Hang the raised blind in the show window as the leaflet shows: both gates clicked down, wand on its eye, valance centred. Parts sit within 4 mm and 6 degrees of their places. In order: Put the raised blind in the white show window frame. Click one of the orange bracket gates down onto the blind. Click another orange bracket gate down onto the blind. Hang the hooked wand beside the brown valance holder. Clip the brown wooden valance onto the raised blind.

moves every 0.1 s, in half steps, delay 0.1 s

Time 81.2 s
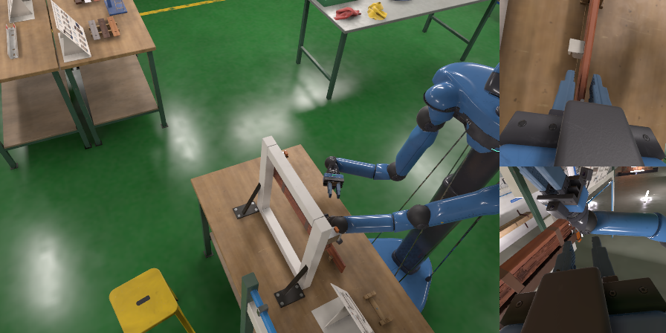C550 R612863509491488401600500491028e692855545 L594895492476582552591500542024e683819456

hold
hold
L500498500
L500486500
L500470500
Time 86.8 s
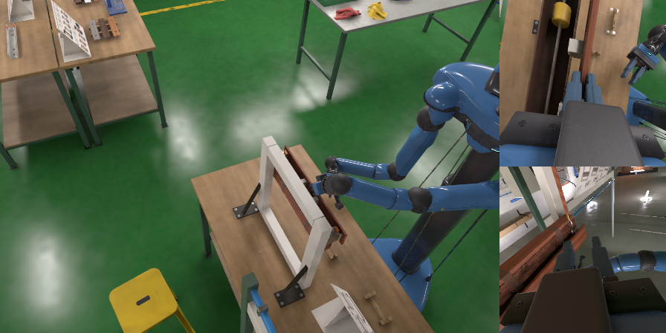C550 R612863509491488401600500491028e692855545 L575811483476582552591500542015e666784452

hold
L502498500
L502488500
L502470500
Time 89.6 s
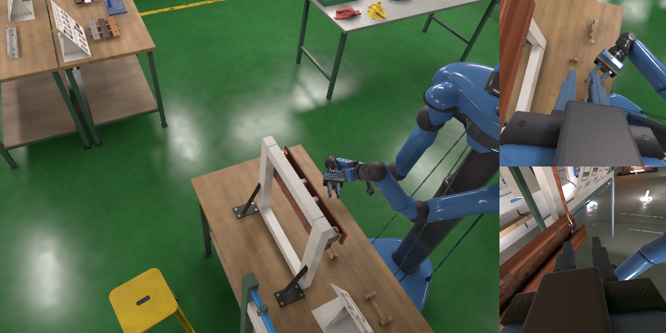C550 R612863509491488401600500491028e692855545 L606810502465576555588507546021e684820462

hold
hold
hold
hold
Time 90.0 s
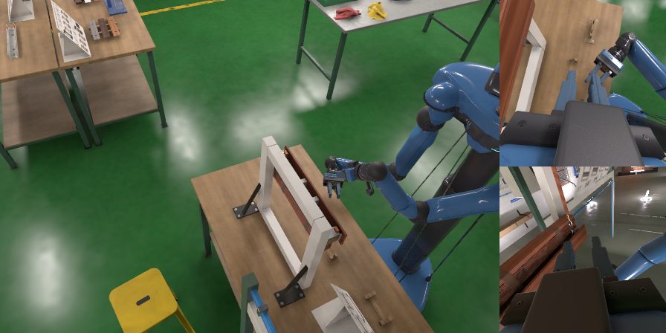C550 R612863509491488401600500491028e692855545 L606810502465576555588507546021e684820462

done
